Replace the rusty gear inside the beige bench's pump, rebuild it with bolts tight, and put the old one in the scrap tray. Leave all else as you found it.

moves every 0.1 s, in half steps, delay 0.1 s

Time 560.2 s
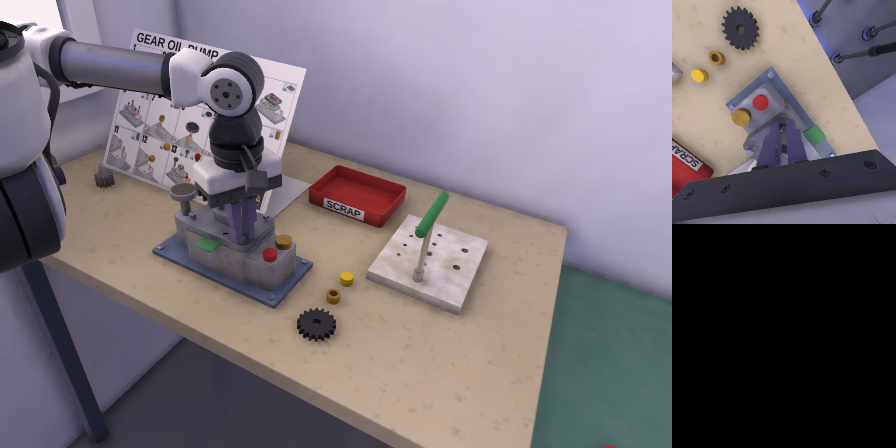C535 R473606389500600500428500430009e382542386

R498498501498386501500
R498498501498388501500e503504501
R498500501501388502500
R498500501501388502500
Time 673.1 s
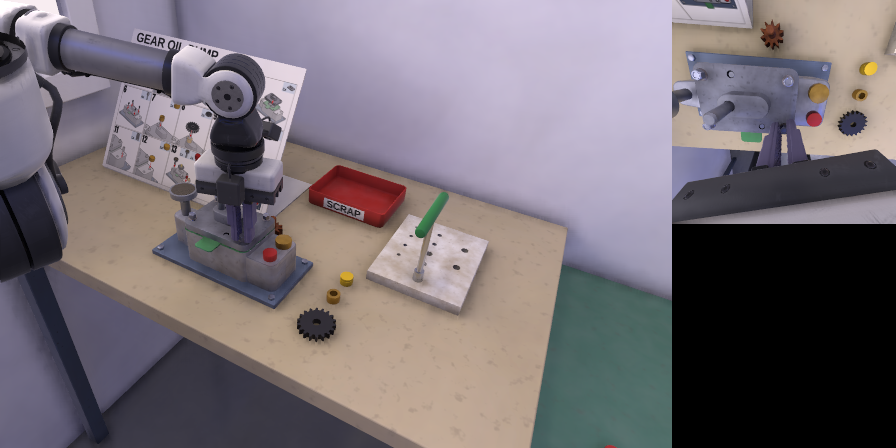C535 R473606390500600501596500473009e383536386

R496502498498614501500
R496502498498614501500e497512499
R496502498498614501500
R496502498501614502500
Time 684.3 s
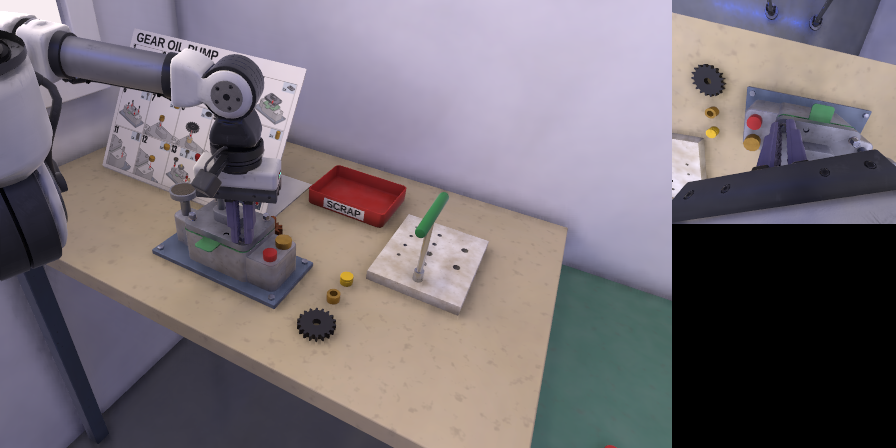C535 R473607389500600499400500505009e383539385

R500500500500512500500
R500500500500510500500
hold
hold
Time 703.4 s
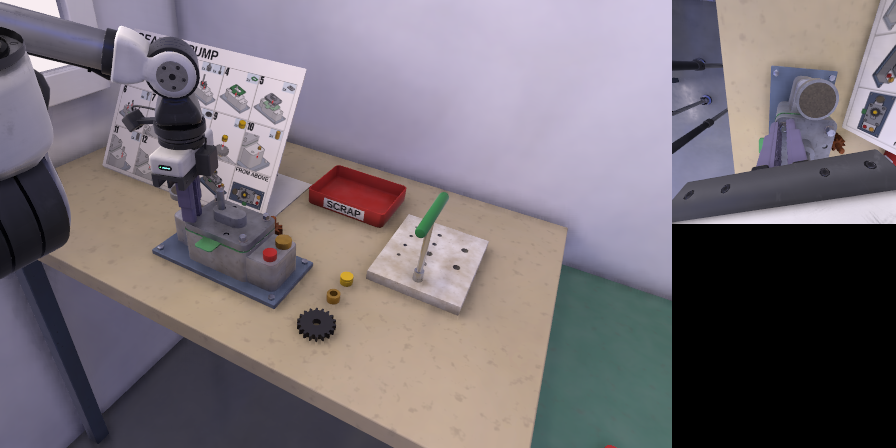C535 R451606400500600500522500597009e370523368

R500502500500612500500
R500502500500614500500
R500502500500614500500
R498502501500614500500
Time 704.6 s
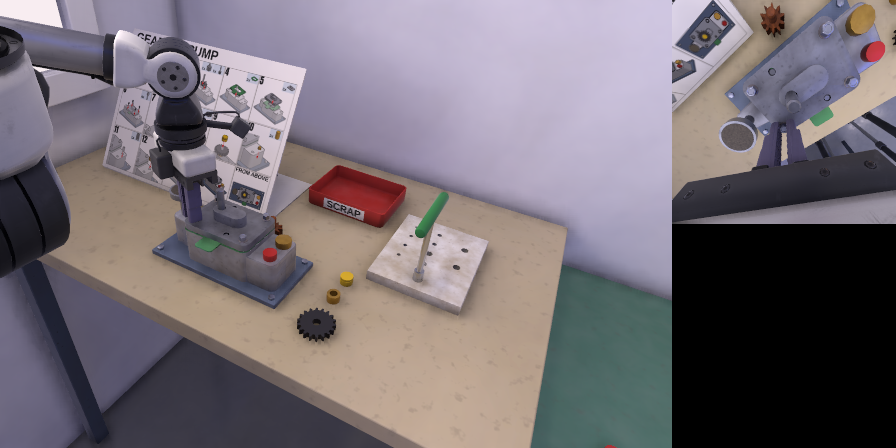C535 R451606401500600500555500416009e368531369

R501502502500614500500
R501502502500612500500
R501502502500612500500
R501502502500612500500
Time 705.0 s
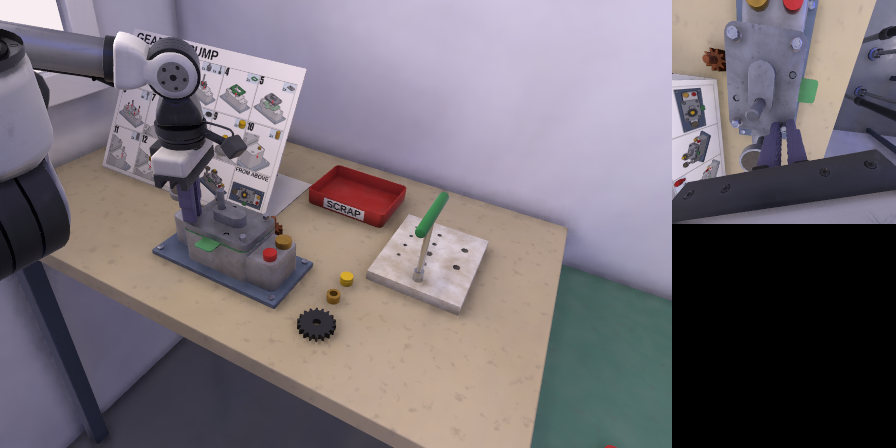C535 R451606401500600500479500402009e368533369

R501502502500612500500
R501502502500612500500e497516499
R501502502500614500500
R501502502500614500500
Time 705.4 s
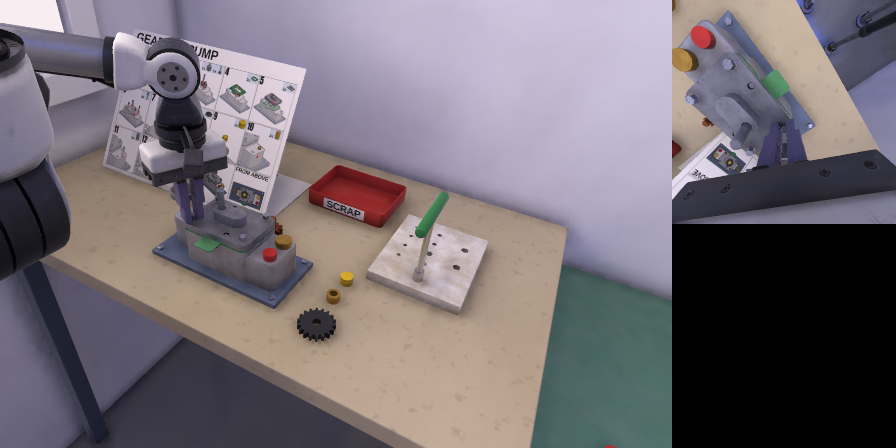C535 R451606401500600500416500446009e368534369

R501502502500612500500
R501502502500610500500
R501502502499596498500
R501502502499574498500
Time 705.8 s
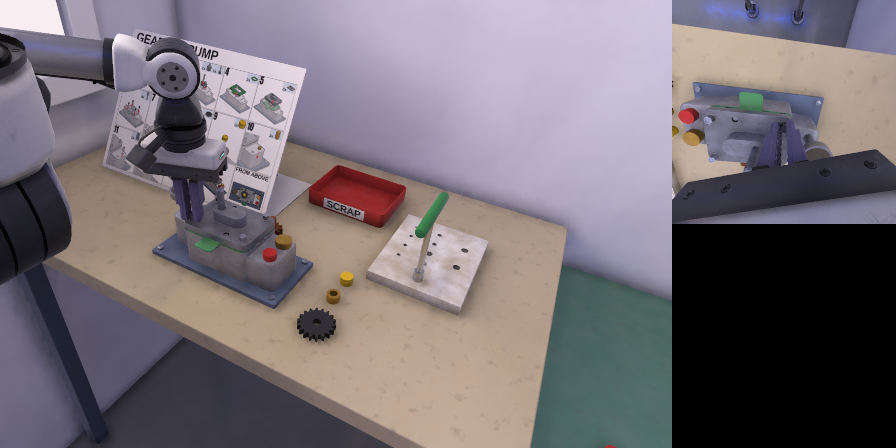C535 R451606401500600500402500522009e367536368

R501502502500542500500
hold
hold
hold
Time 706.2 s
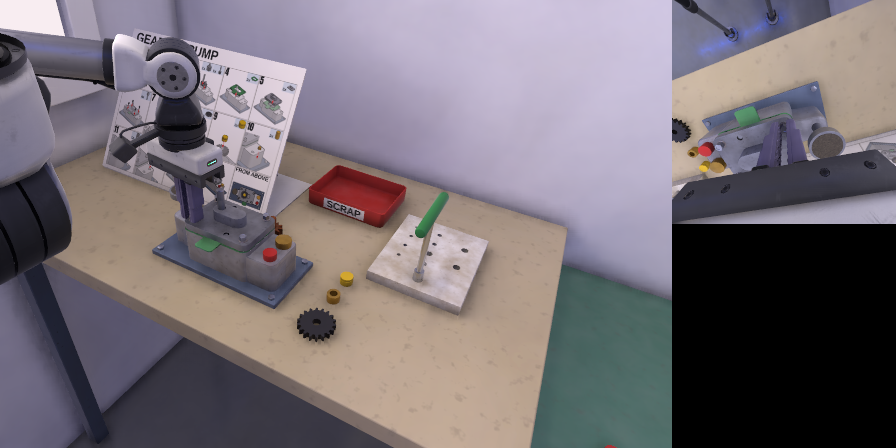C535 R451606400500600500416500554009e367537369

R501502502502500499508
hold
hold
hold
hold
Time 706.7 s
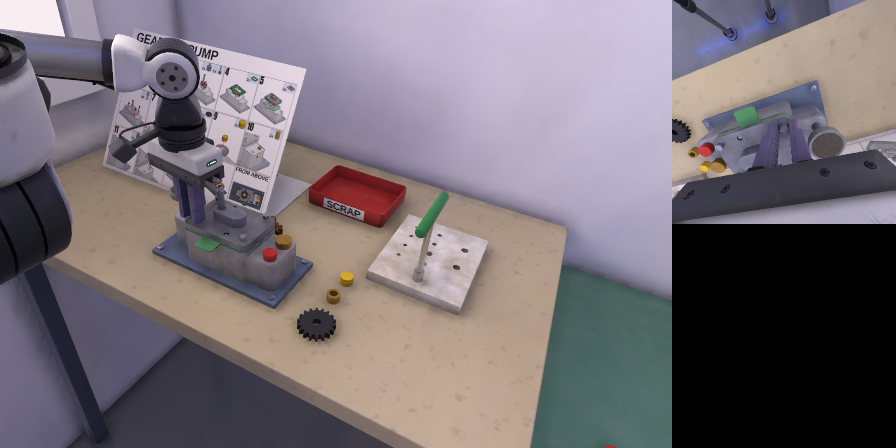C535 R451606401500600500416500555017e367537368

hold
hold
R500498500
R500498500500486500500
R500500500500460500500
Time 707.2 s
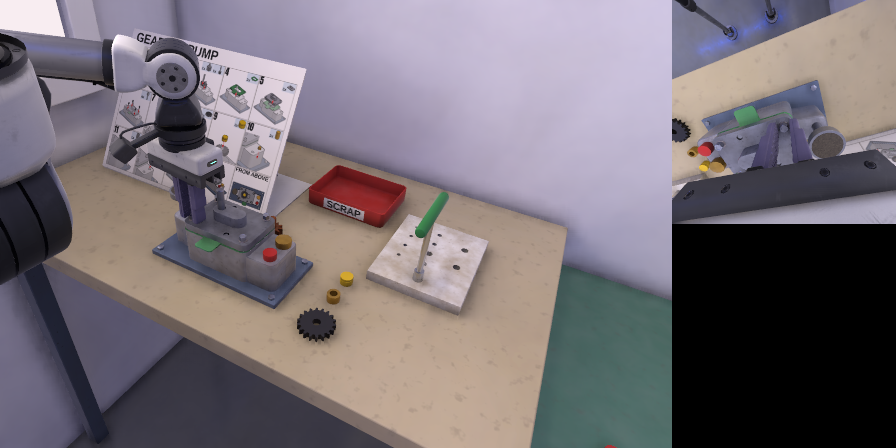C535 R451606401500600500416500554017e367537368

R500500500500430500500
R498500501500406500500
R498498501500394500500
R500500500500388500500e501498502
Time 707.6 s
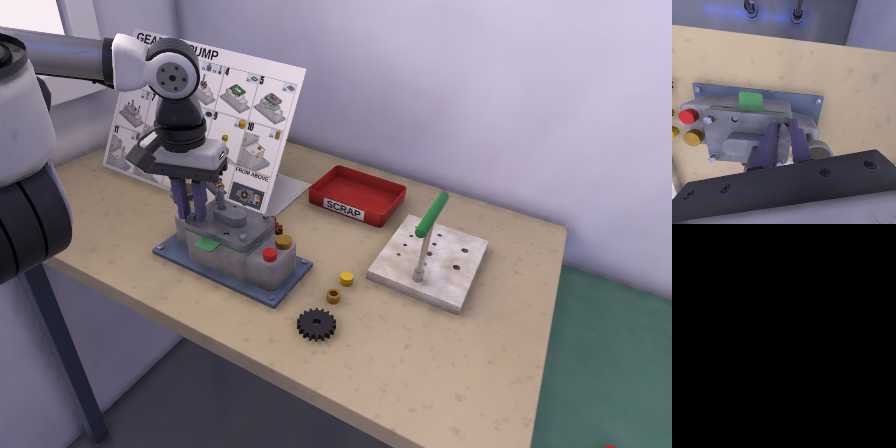C535 R451606401500600500400500504017e367535368

R500500500500388500500
R499502498499388498500
R499500498500388500500
R500500500500386500500
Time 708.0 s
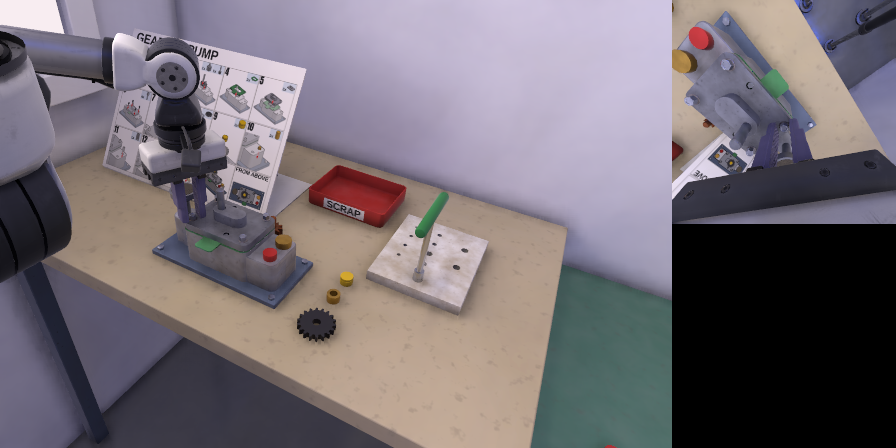C535 R451606401500600500426500432017e367534368

R500500500500386500500
R500500500500388500500
R500500500500388500500e500496500
R502500499500388500500
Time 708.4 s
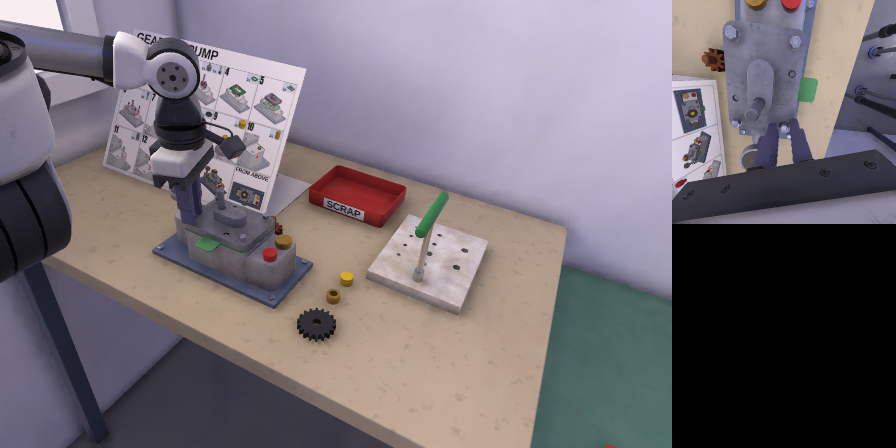C535 R451606401500600500497500400017e368532368

R500500500500388500500
R500500500500388500500
R500500500500386500500
R500500500500386500500
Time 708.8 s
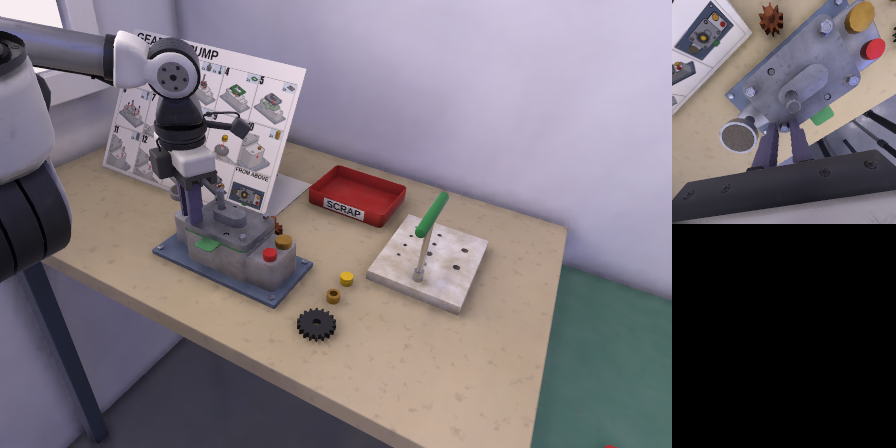C535 R451606401500600500561500421017e368530368

R501500502500388500500e500494500
R500500500500388500500
R500500500500388500500
R500500500501388502500
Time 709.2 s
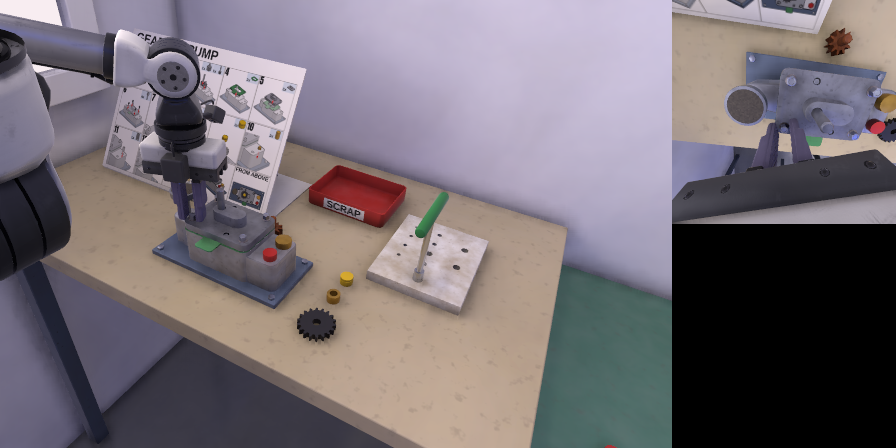C535 R451606401500600499600500498017e369529368

R500500500501388502500
R500500500500388500500e502492499
R500500500500386500500
R500500500500386500500
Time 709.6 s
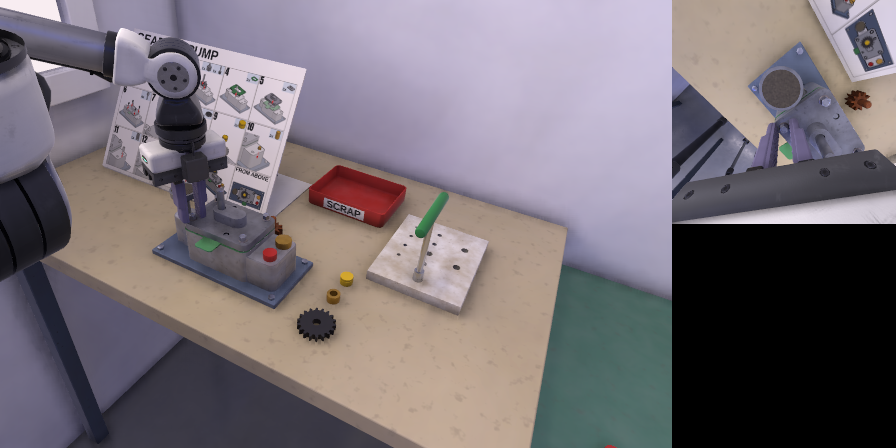C535 R451606401500600500572500570017e369526368

R500500500500396500500
R499500498500414500500
R499500498500442500500
R500500500500472500500
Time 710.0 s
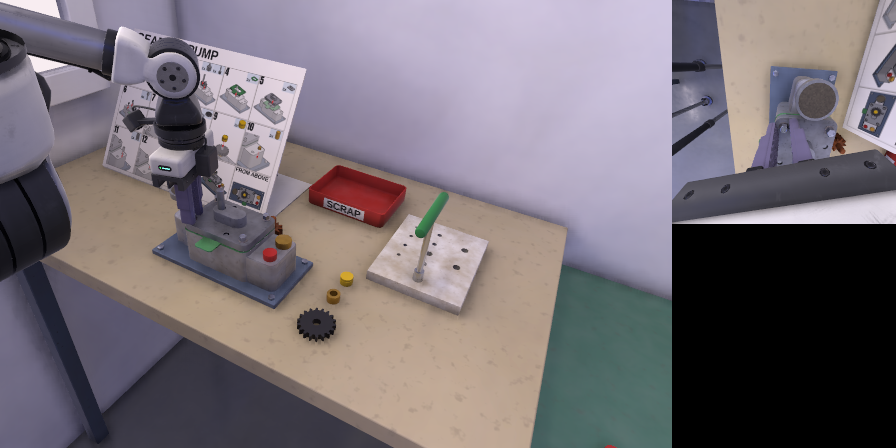C535 R451606400500600500512500599017e370523368

hold
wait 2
R500500500500500500491
hold
hold
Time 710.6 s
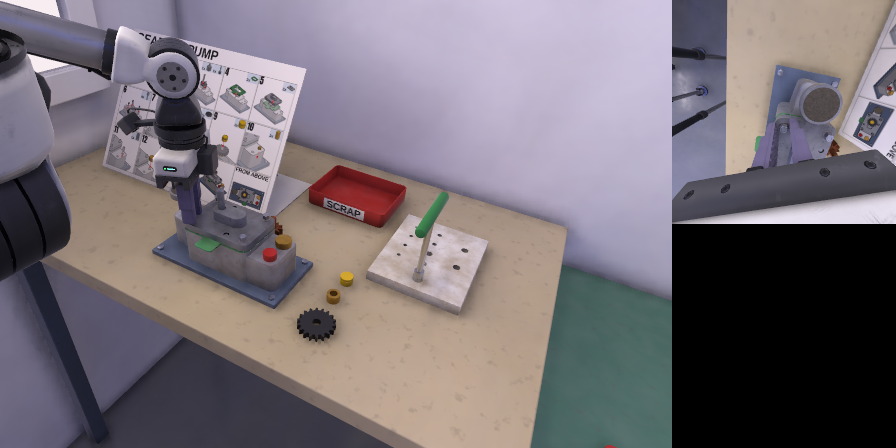C535 R451606401500600500505500600017e370522368

hold
R500500500
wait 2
R498502501
R498502501500514500500
R498502501500540500500
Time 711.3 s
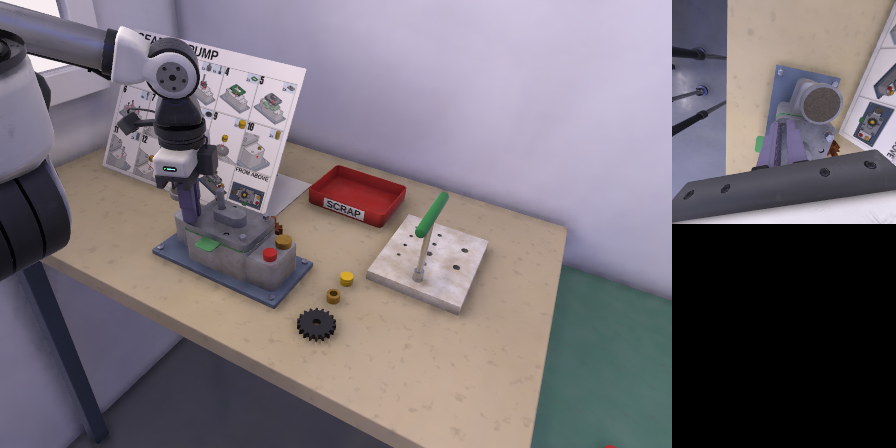C535 R451606400500600500505500600009e370522368

R500502500500570500500
R500502500500594500500e496520500
R500502500500608500500
R500502500500612500500
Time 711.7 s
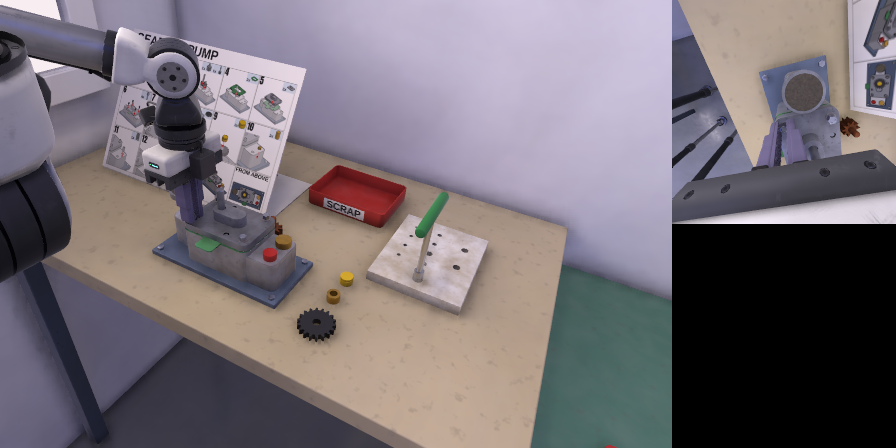C535 R451606400500600500555500584009e370524368

R500502500500614500500
R500502500500612500500
R500502500500612500500
R500502500500612500500
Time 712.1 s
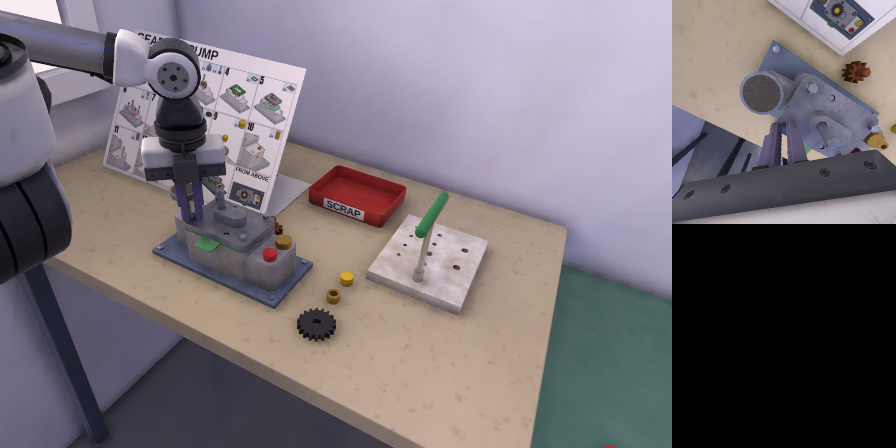C535 R451606401500600500598500520009e369527368

R500502500500614500500
R499502498500614500500
R499502498500612500500
R499502498500612500500
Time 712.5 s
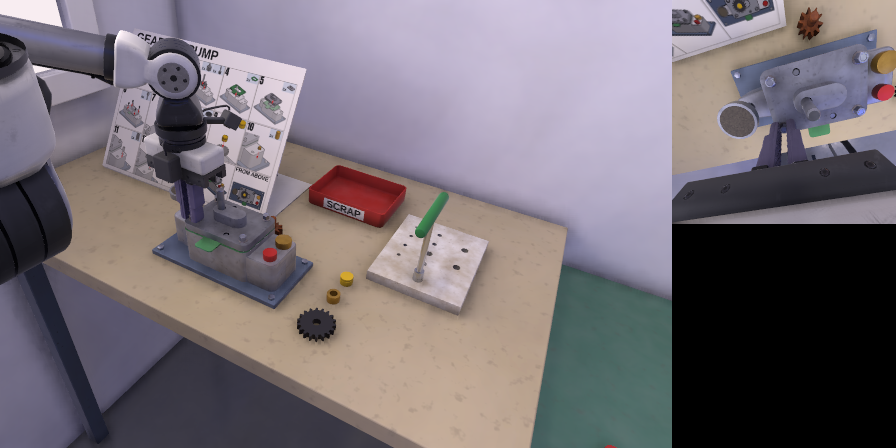C535 R451606401500600500583500444009e369529368

R500502500500612500500
R498500501500612500500
R498500501500612500500
R498502501500614500500
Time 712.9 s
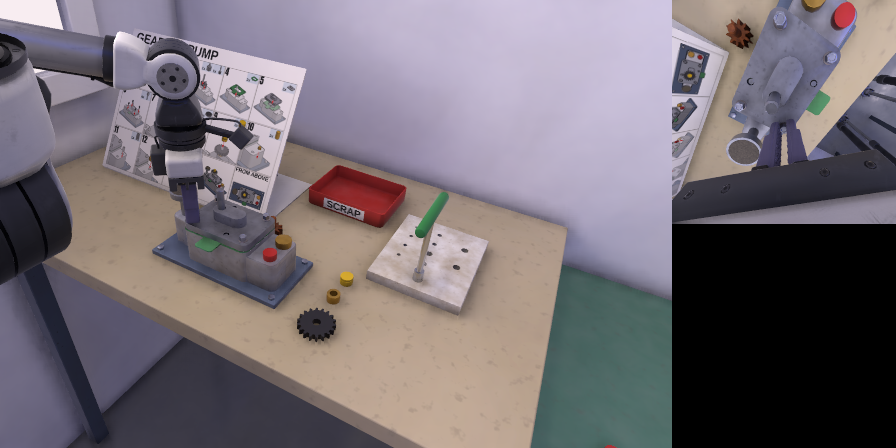C535 R451606401500600500519500402009e368531368

R500502500500614500500
R500500500500612500500e496514500
R500500500500612500500
R500500500501612502500
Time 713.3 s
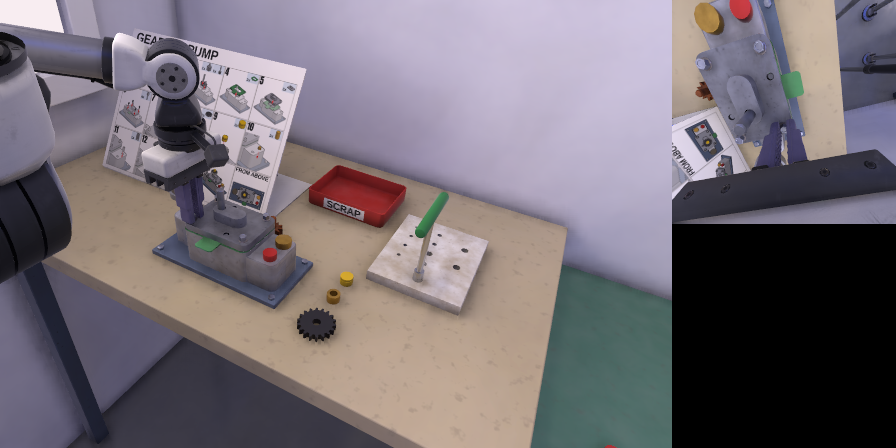C535 R451606401500600500443500418009e368533368

R501500502501612502500
R501502502500614500500
R501500502500614500500
R501500502500612500500
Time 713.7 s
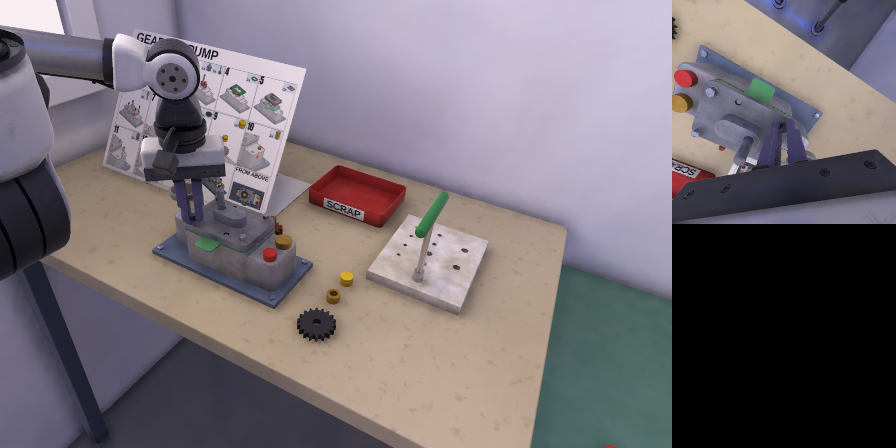C535 R451606401500600500404500474009e367535368

R501500502500602500500e497512499
R501500502500586500500
R501502502500560500500
hold
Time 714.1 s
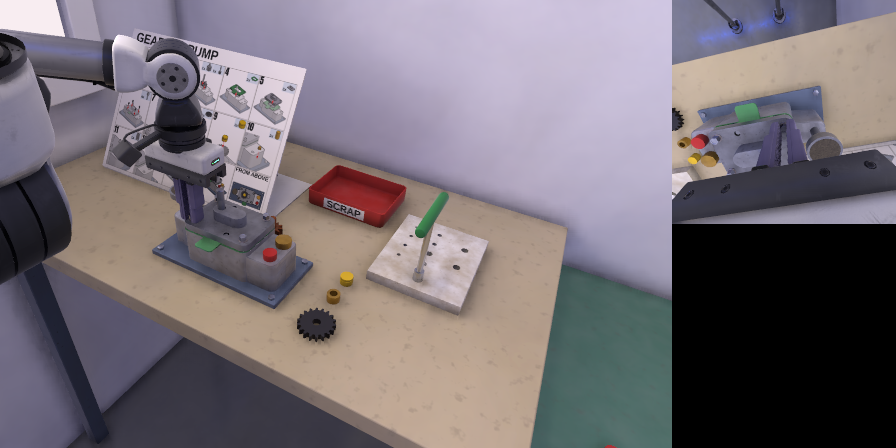C535 R451606400500600500412500548009e367536368

R503502501502508499500
hold
hold
R500500500
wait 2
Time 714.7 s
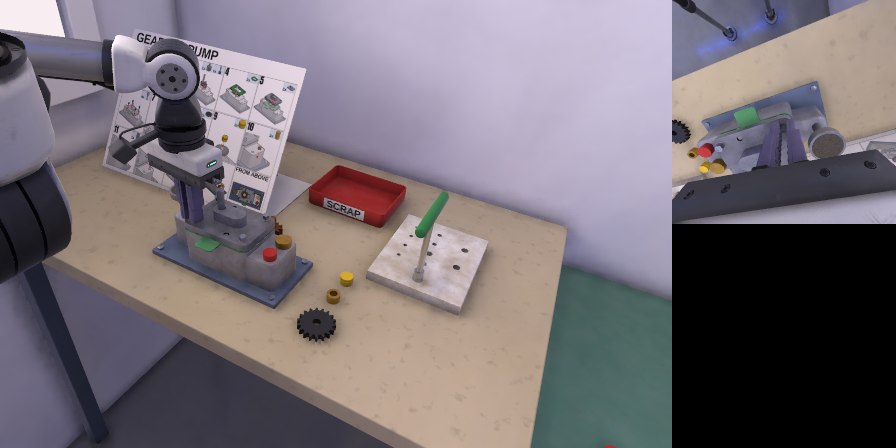C535 R451606400500600500416500555009e367536368

hold
R500500500498500501507
hold
R500500500500500500500
hold
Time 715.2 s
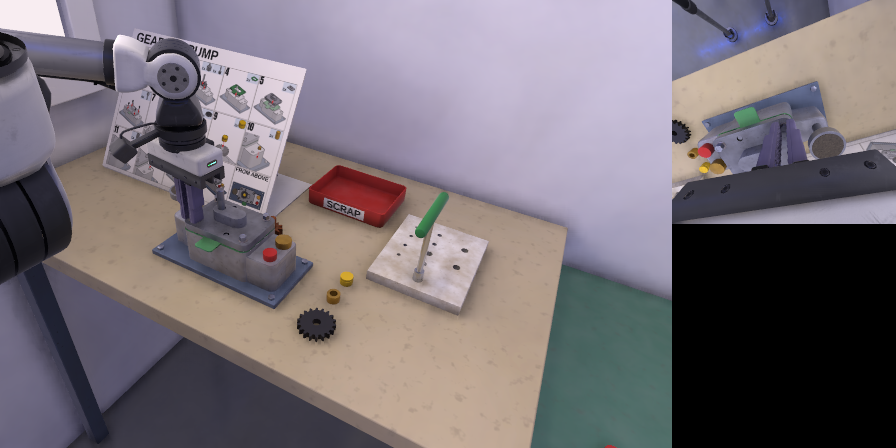C535 R451606400499600500416500555009e367536369

hold
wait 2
R501500502
R501498502500490500500
R500500500500464500500
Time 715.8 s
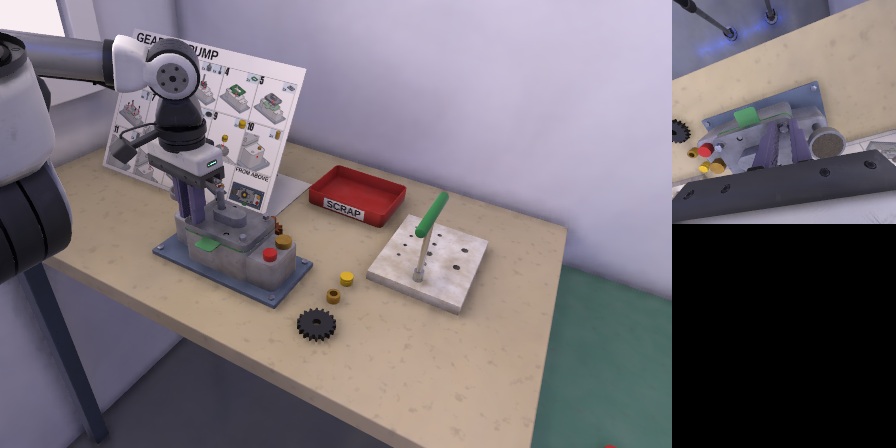C535 R451606401500600500416500554016e367536368

R500500500500436500500
R498500501500412500500
R499500503500396500500
R500500500500388500500
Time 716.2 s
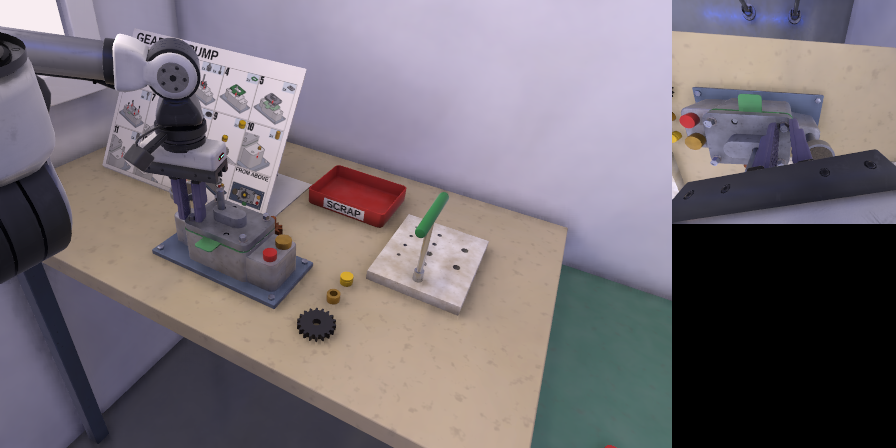C535 R451606401500600500400500509016e367535369

R500500500502388499500
R500500500502388499500
R500500500500388500500e500498500
R502500499499386498500
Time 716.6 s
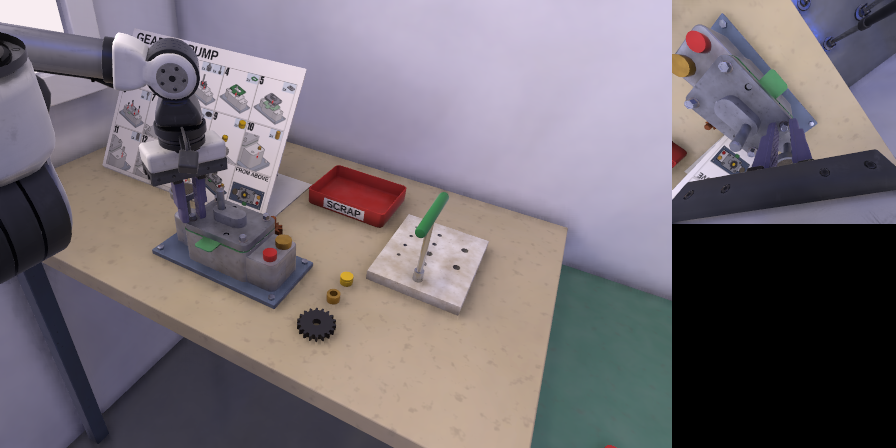C535 R451606401500600501424500435016e368533368

R502502499500386500500
R499500498500388500500
R500500500500388500500
R498500501500388500500
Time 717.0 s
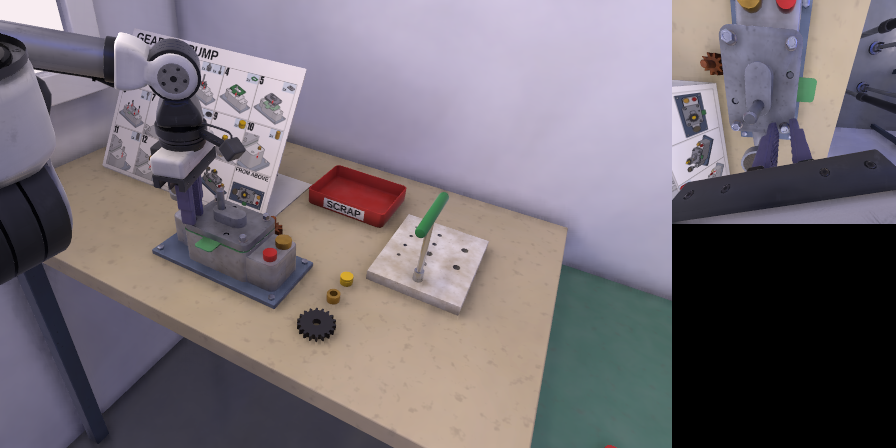C535 R451606401500600500493500400016e368532369

R500500500500388500500
R500498500500388500500e500494500
R500498500500386500500
R500500500500386500500
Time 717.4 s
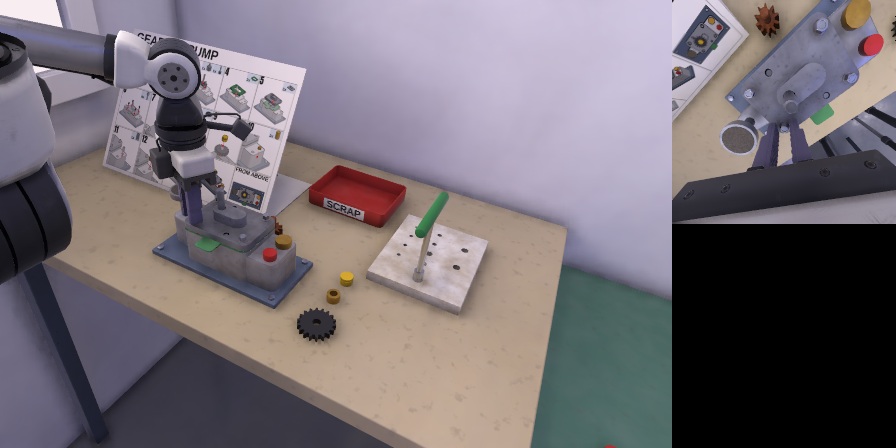C535 R451606401500600500566500425016e369530368

R500502500500388500500
R500502500500388500500
R500502500500388500500
R500500500500388500500
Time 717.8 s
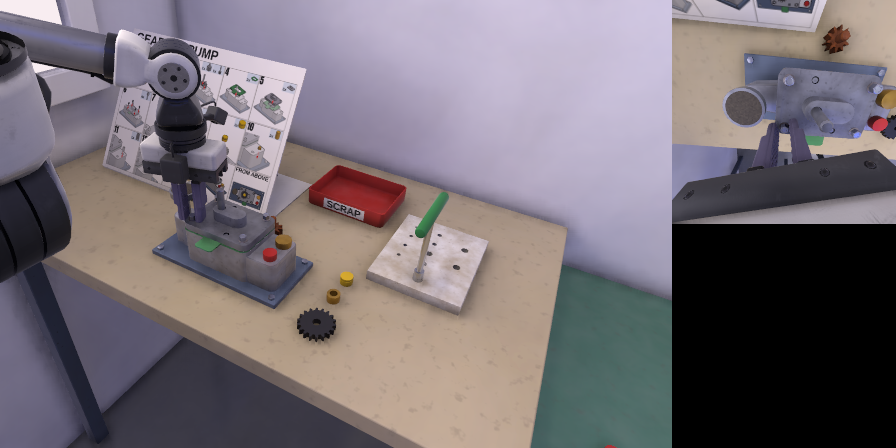C535 R451606401500600499599500484016e369527369

R500498500500388500500e502490499
R500500500500386500500
R500500500500386500500
R500500500501388502500
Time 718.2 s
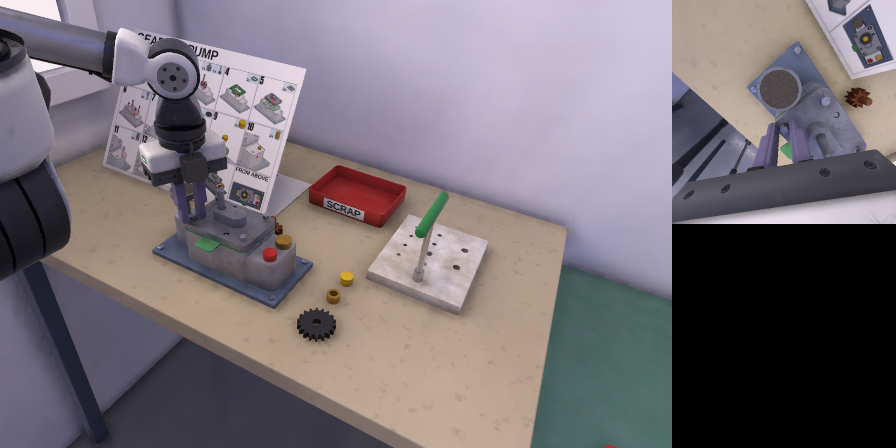C535 R451606401500600500580500560016e370525368

R500498500500394500500
R500500500500410500500
R500500500500434500500
R500500500500466500500
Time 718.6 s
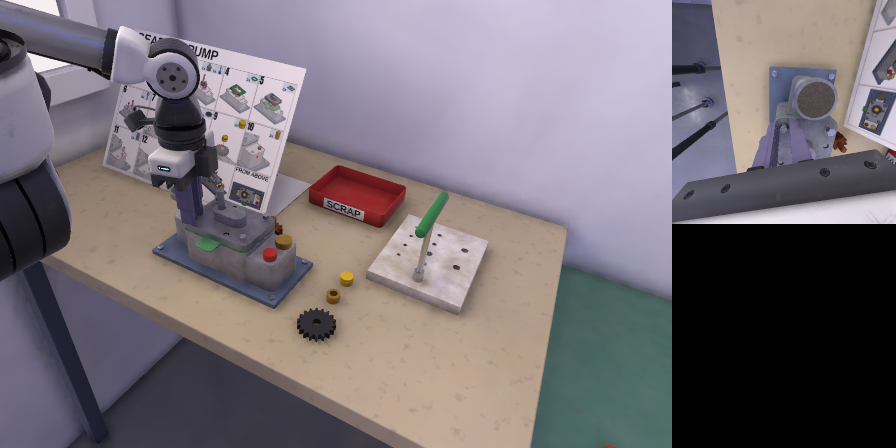C535 R451606401500600500514500599016e371521368

hold
hold
R500500500500502500492
hold
hold
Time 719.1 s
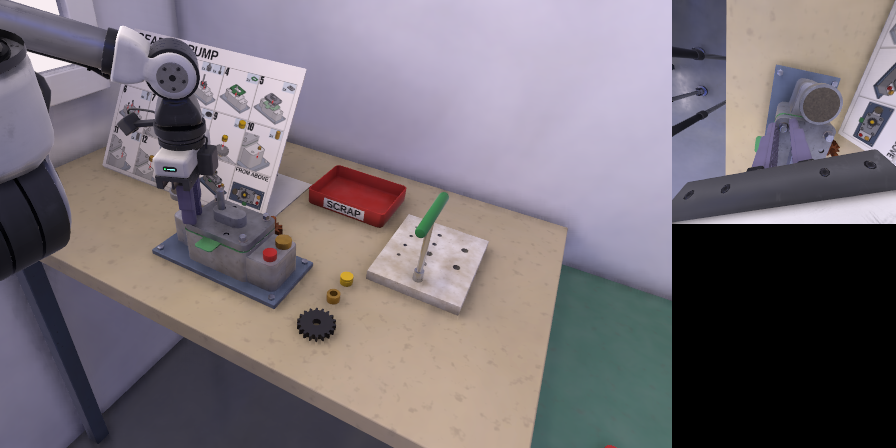C535 R451606401500600500505500600016e371521368

hold
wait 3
R501500502500500500497
hold
R501502502500520500500
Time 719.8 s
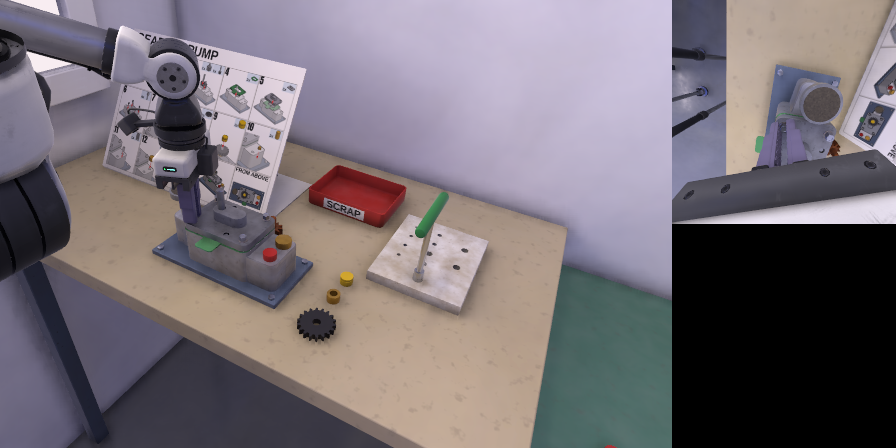C535 R451606400500600500506500600009e371521368

R501502502500548500500
R501502502500578500500e496518500
R501502502500598500500
R501502502500610500500
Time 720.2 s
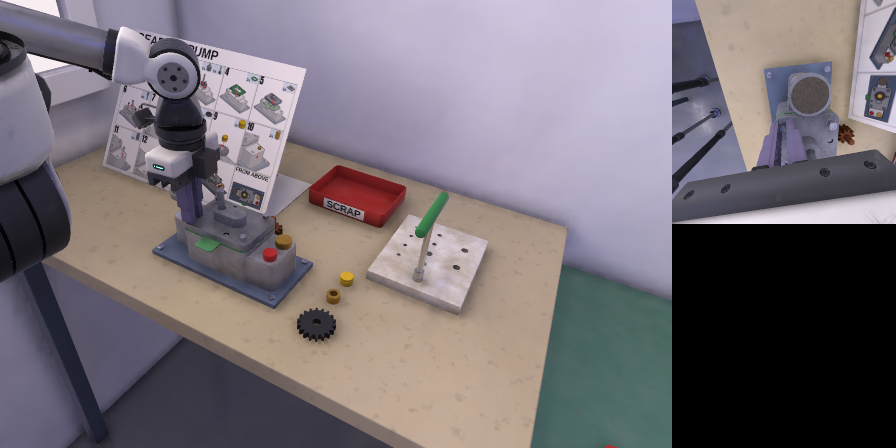C535 R451606400500600500542500591009e371522368

R500502500500614500500
R500502500502614499500
R500502500500614500500
R500502500500614500500
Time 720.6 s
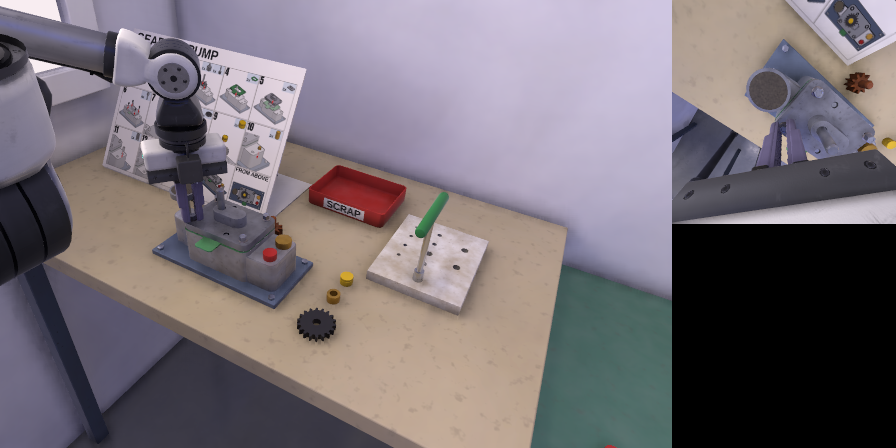C535 R451606401500600500594500533009e370525368

R500502500500612500500
R500502500499612498500
R500502500500612500500
R500502500500612500500e496520500
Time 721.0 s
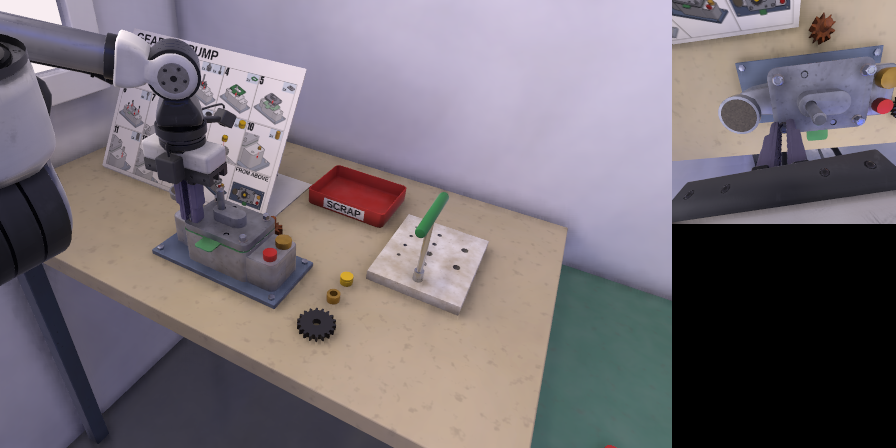C535 R451606401500600500590500456009e369527368

R500502500500612500500
R500502500500614500500
R501500502500614500500
R500500500500612500500
